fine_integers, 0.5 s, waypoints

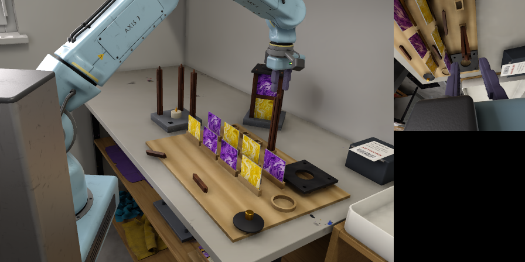R 424 -499 227, -1 0 -100, 51 -86 0, 30. Base. Camera -494 -298 504, 91 1 -42, 3 -100 3
42368,-49914,22655,30260,8329,-105,3041,0,0,0

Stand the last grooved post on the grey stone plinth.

42603,-50331,18189,30231,8307,-11,3041,-5,-3,-3
